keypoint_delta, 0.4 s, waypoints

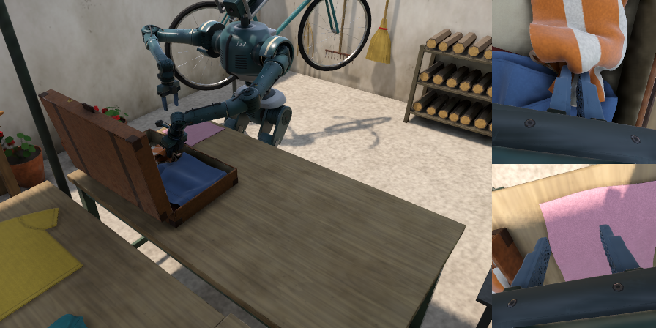R -398 879 1825, 0 100 -1, 65 1 76, 59. L -355 948 1483, -31 92 26, 64 0 76, 8. Base. Camera 1013, -1 56 83, 100 2 0

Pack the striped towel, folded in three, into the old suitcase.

R500500500 L503516498498500496503500503
